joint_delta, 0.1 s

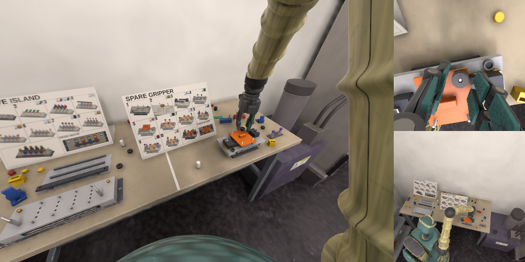R joints 155 -11 -9 111 19 -47 167, 679 -229 108, 0 0 -100, -7 -100 0, 37. Torso joints 502. Base. Camera 136 2 502, 78 1 -63, 1 -100 0

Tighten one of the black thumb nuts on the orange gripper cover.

R507554543499409513314500 B500500500
